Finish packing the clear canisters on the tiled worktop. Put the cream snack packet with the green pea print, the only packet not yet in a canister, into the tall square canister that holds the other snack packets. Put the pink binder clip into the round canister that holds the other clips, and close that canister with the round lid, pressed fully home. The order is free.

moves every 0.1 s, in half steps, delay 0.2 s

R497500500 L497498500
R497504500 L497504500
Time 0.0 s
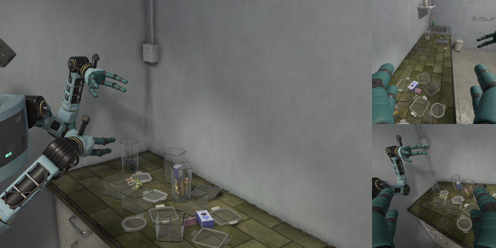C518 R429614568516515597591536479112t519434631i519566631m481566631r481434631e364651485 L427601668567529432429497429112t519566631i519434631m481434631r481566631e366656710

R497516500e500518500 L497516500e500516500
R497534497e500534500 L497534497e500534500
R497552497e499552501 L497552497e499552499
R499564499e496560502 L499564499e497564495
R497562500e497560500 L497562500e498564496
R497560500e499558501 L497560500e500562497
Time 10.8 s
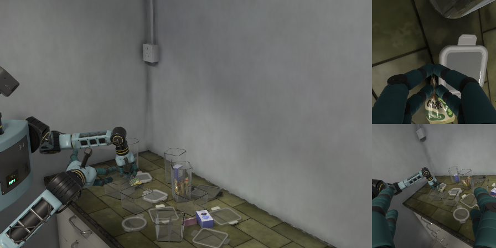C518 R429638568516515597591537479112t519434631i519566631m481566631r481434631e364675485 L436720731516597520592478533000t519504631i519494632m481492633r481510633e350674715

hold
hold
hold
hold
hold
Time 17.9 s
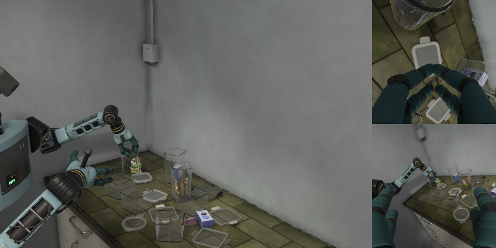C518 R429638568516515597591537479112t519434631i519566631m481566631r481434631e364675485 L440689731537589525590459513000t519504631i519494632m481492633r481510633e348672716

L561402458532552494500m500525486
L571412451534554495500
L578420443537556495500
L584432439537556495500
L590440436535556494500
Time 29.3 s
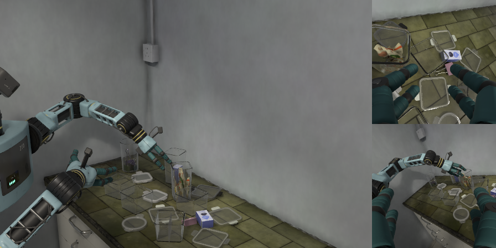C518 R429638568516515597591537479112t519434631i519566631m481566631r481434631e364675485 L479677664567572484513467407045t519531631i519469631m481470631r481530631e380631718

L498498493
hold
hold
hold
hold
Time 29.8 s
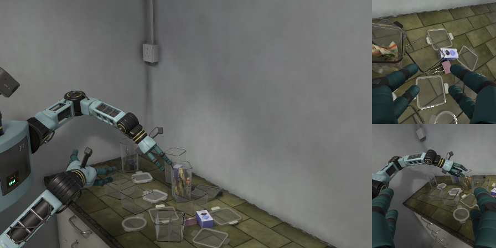C518 R429638568516515597591537479112t519434631i519566631m481566631r481434631e365675485 L479677662566573483512467407045t519531631i519469631m481470631r481530631e381629717

L493506502505502491500
L489512503509506481500
L480522504515510468500
L475528507519514458500
L471532506521516452500
L471532506523516451500
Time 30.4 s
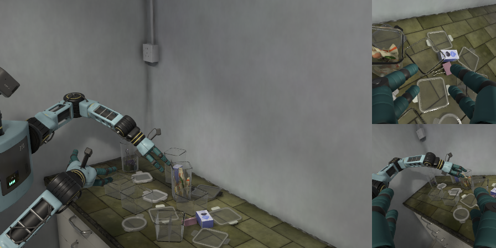C518 R429638568516515598591537479112t519434631i519566631m481566631r481434631e364675485 L478679662571568484507470405045t519531631i519469631m481470631r481530631e379632719

L473528503519514455500
L477522514518510462500e445572507
L481518510514508469500e440614495
L483516501513508474500e435664471
L490518491513508477500e437692444
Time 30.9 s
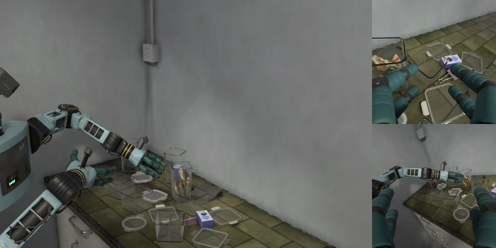C518 R429638568516515597591537479112t519434631i519566631m481566631r481434631e365675485 L473685664587546484491484402045t519531631i519469631m481470631r481530631e369646722

L495520479515506481500e452692419
L510518468514500494500e493652418
L525514458511492512500e547598432
L538510451509484529500e599554444
L545508449505478542500
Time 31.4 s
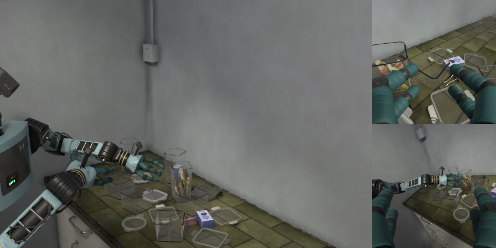C518 R428638568516516597591537479112t519434631i519566631m481566631r481434631e365675485 L472688664592535485486495401045t519531631i519469631m481470631r481530631e358678713

L548506449501476550500
L550502451497474554500
L548500449492476554500e641490414
L545500449486478555500e630468423
L541500451482480553500e617452436
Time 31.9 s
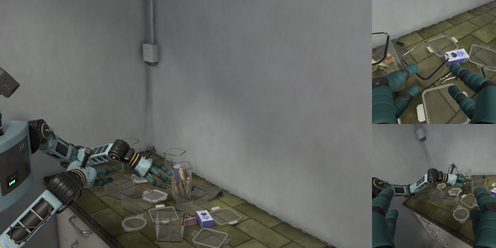C518 R429638568516516597591537479112t519434631i519566631m481566631r481434631e365675485 L481692655581558499501496400045t519531631i519469631m481470631r481530631e380686700

L540500455479478554500e606444436
L539502460476478554500e596440435
L539502460475478552500e587440427
L539504460475478552500
L540504458475478552500t500501500i500499500m500499500r500501500e575428414
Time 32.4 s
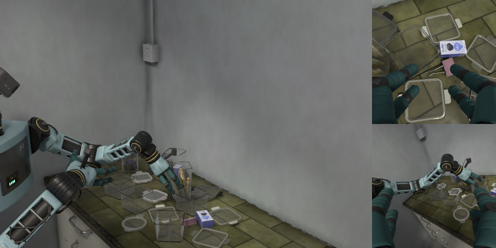C518 R429638568516515597591537479112t519434631i519566631m481566631r481434631e364675485 L490693646554584501520488403045t519531631i519469631m481470631r481530631e403678687

L540510458476480548500t500502500i500498500m500498500r500502500e567422413
L543518461478482542500t500501500i500499500
L541526467485486532500t500504500i500496500m500495500r500505500
L535534473488490522500i500496500m500496500r500504500
L523530480
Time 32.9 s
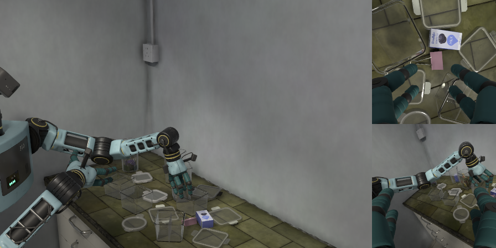C518 R429638568516515597591537479112t519434631i519566631m481566631r481434631e364675485 L498695638523597491538483409047t519532631i519468631m481468631r481532631e417665670

L511520491497496503500
L504510498500498500500
hold
hold
hold
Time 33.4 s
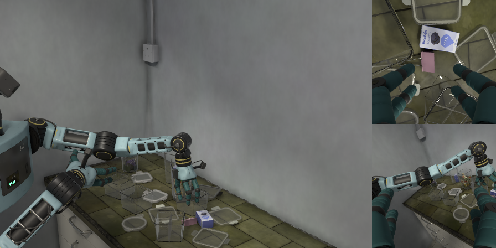C518 R429638567516515598591537479112t519434631i519566631m481566631r481434631e364675485 L503700634513598487544483412054t519535631i519465631m481465631r481535631e422656659

hold
L494502500t500499500i500501500m500501500r500499500
L494520500501500499500t500496500i500506500m500506500r500494500
L496542499t500488498i500518497m500518497r500482497
L497566500504500498500t500497500i500504500m500504500r500496500
L497582500t500487498i500518496m500518496r500482496
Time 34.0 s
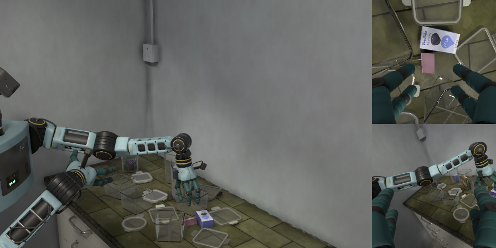C518 R428638567516515598591537479112t519434631i519566631m481566631r481434631e364675485 L503701634513598487544483412052t519534631i519466631m481466631r481534631e422656659

L497586500t500503501i500495501m500495501r500505501
L496580502i500494501
L496560502
L494544500
L496526502
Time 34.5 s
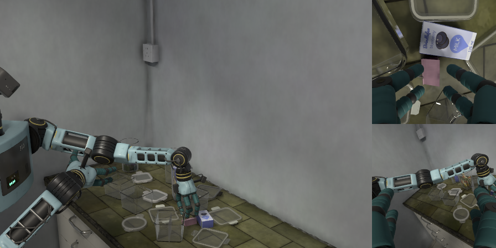C518 R429638567516515597591537479112t519434631i519566631m481566631r481434631e364675485 L504716634513599489544484412036t519527631i519475631m481475630r481525630e421659656

hold
hold
Lm500499500
hold
Lt500495500i500505500m500504500r500496500
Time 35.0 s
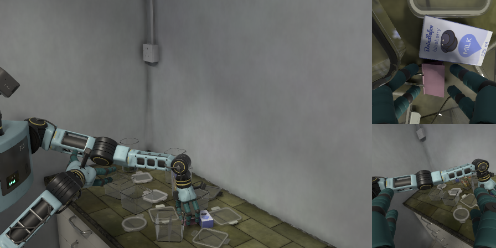C518 R428638567516515598591537479112t519434631i519566631m481566631r481434631e364675485 L504721634514598489544484412044t519530631i519470631m481471631r481529631e421660654

hold
Lt500495500i500505500r500496500
Lt500495500i500505500m500504500r500496500
Lt500495500i500506500m500504500r500496500
Lt500495500r500496500
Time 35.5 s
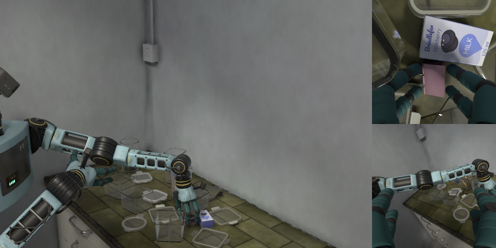C518 R428638567516515598591537479112t519434631i519566631m481566631r481434631e364675485 L504722634514599489544484412034t519525631i519475631m481474631r481526631e421660654

Lt500501500i500501499m500504500r500496500
Lt500499500i500503499m500500501r500499500
Lt500489496i500519493m500516495r500484495
Lt500477491i500533485m500530487r500470486
Lt500471486i500541476m500540477r500460477
L494498500i500539477m500538478
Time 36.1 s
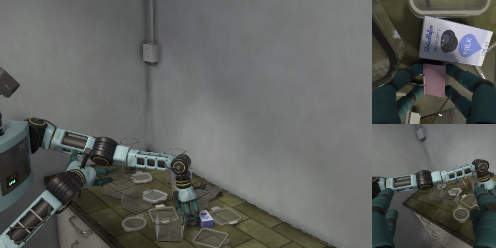C518 R428638567516515598591537479112t519434631i519566631m481566631r481434631e364675485 L504722634514598489544484412028t519522631i519478631m481477631r481522631e421660654

Li500533482m500538478
Li500530483
Li500530484
L496504502497498500500
hold
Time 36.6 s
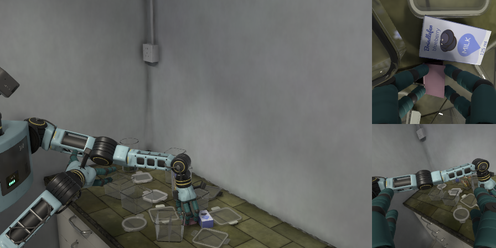C518 R428638567516515598591537479112t519434631i519566631m481566631r481434631e364675485 L503721634514599490544485411019t519520630i519485628m481479630r481520630e421659654

hold
hold
L496502502t500479491i500523490m500530486r500470485
L496498502t500493498i500508498m500511497r500489497
Lt500501500i500499500m500499500r500501500
L496498502496498499500t500503500i500497500m500497500r500503500
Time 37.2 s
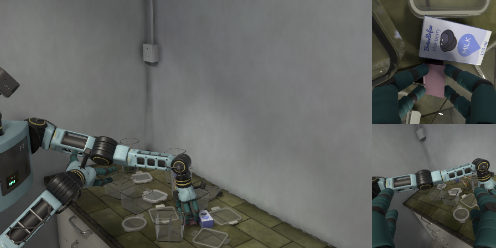C518 R428638567516515598591537479112t519434631i519566631m481566631r481434631e364675485 L504721634513599491544486411019t519520630i519485628m481479630r481520630e421659653

L496498502490500499500t500505500i500495500m500495500r500505500
L495500503482500500500t500507500i500489502m500493500r500507500
L495502503479502500500i500486502
L496504504480502501500i500486502m500497500r500504500
L496504504486502501500i500493501
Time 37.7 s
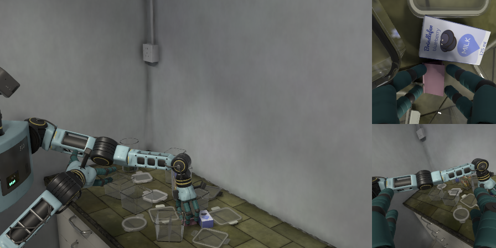C518 R428638567516515598591537479112t519434631i519566631m481566631r481434631e364675485 L504721634513598487544482412029t519526631i519481629m481474630r481525631e421660655

L496504502i500498501m500500501
Li500501500
Li500502501
hold
Lm500499501
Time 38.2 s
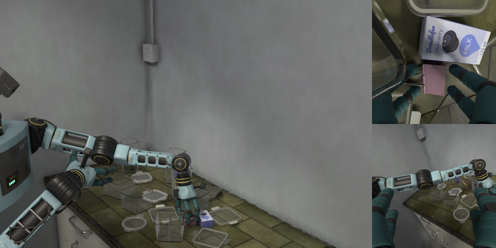C518 R428638567516515598591536479112t519434631i519566631m481566631r481434631e364675485 L503721634513597478543474414043t519529631i519470631m481471631r481529631e421659656

hold
Lm500498501
Lt500496500i500505500m500504500r500496500
hold
L496506499t500496500i500505500m500505500r500496500
Lt500496500i500505500m500504500r500496500
L497504500t500496500i500505500m500504500r500496500
Lt500496500i500505500m500504500r500496500
